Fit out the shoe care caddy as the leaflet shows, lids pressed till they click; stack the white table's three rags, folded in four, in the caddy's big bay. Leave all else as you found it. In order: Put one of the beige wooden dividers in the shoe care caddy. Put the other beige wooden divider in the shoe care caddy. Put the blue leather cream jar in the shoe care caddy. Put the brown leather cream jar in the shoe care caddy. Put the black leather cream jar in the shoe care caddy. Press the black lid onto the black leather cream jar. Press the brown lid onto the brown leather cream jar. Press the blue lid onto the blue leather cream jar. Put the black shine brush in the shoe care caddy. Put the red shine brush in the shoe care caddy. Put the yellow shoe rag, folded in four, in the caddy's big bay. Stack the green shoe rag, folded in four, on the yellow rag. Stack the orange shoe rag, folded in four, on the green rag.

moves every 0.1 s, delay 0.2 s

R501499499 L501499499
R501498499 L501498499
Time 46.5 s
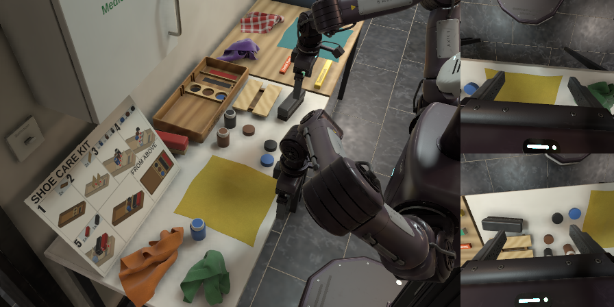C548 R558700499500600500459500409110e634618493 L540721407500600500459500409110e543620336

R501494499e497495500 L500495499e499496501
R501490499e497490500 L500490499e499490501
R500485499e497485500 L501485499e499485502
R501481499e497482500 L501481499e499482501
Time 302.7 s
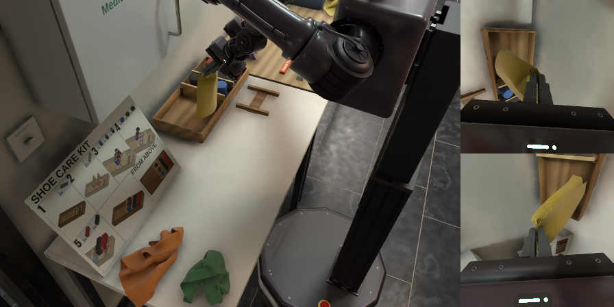C548 R490689523427568494566569471003e595626580 L482689504439572534434431529002e493585439

R497509500 L498509500
R498510500 L498510500
R499511500 L499511499
R500511499 L500512499
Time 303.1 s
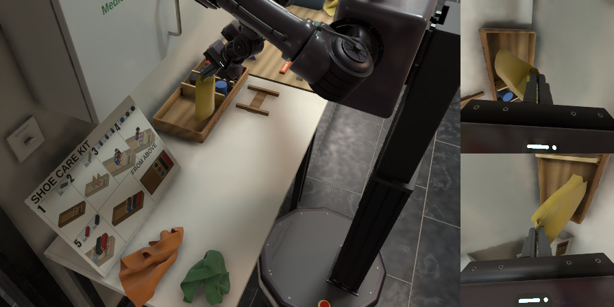C548 R488693523426567494566570471003e594627580 L480693505439572534434431529002e493588440

R500512499 L500512499
R500512499 L499511499
R499511500 L498511499e495515501
R497510500 L497510500e493517498
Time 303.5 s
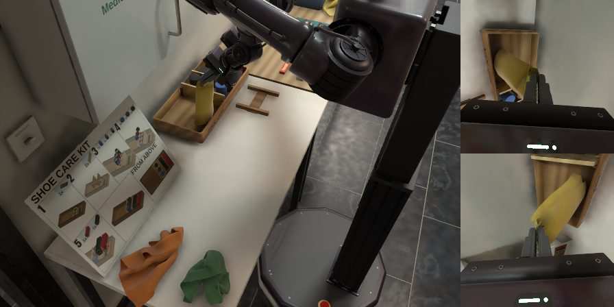C548 R488699524426567494566570471003e594630579 L479699505439572534434430529002e492592442

R495509501 L495509501500499501500e494516498
R493508502500499501500 L493508502e495515498
R492507503 L492508502500500501500e495513497
R492507502499500501500 L492508503500500501500e495514497
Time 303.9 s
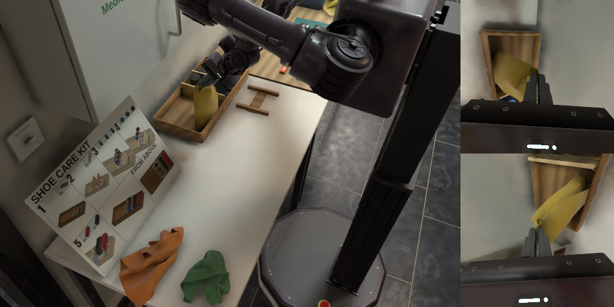C548 R486703525426567494565570471003e592632578 L477703506438571533435430529002e489598441

R492508503499500501500 L492508502e494516495
R491509503500499501500 L491509502500500501500e494517493
R491509503501500502500 L490510503e496515498
R490510503 L490510503501500501500e496515497
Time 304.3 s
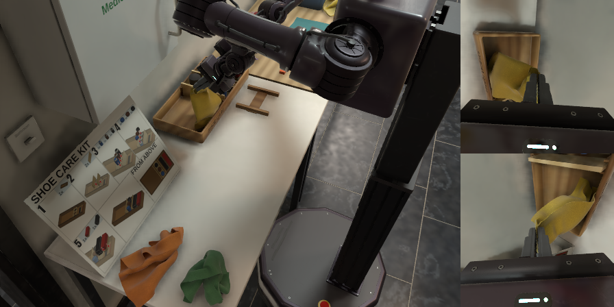C548 R482708526425566493565570471003e590634578 L473707508437571532435429529002e487604440

R490511504 L491511503501500501500e495518494
R490511504500500501500 L490511504501500501500e497515498
R490512504501500501500 L489511504501500502500e499515498
R490511504501500501500 L490511503e498517495
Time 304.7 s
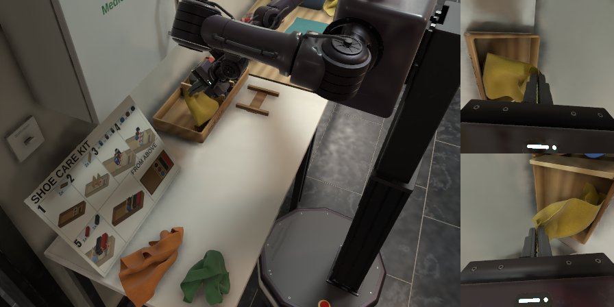C548 R477713529424565493564572471003e587636576 L469713510436570533436428528002e485611437

R490510504501500502500 L490511503e498513498
R490511503 L490511504501500501500e499513499
R490511504 L490511504e500516497
R490510504 L490511504
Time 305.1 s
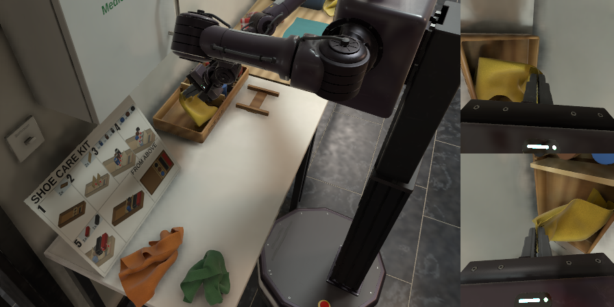C548 R472718531423564494562573472003e583639574 L464718512435569533437427528002e485617436

R490511504 L489511504500500501500
R489510504500500501500 L489510504e502512502
R489510504 L490510504e501514499
R490510505 L489510503e502513500
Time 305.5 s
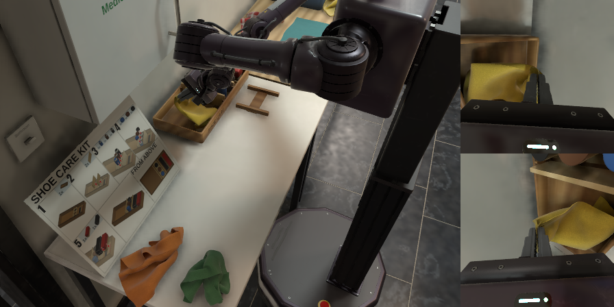C548 R467723533423563494562573472003e579642571 L458724515434568533438426528002e485623436

R490510504501500501500 L489510504501500501500
R490510504 L489510504
R491509503 L491509503e503513501
R493507503 L493506502e502512499
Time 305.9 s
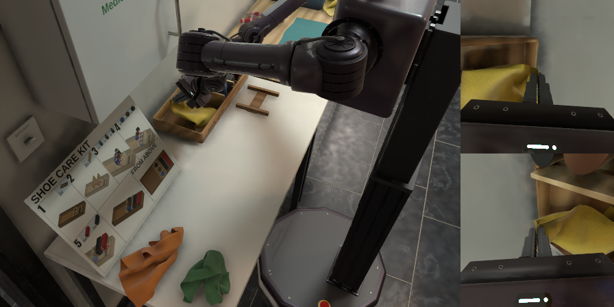C548 R462729535422562494561574473003e576644568 L453729517434567533439426527002e486628437

R496504501 L496504500e502508500
L499501499
L500500499
R501499499
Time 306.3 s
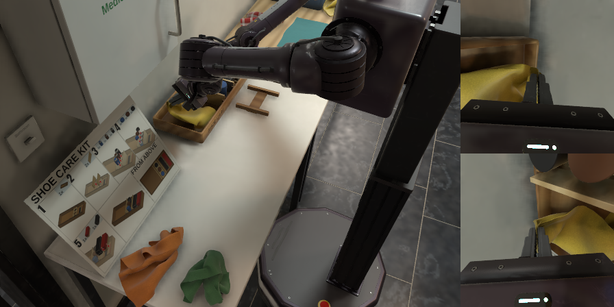C548 R458732537422562494561574473003e573647566 L450731518434567533439426527002e487632436

hold
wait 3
R501499500
hold
hold
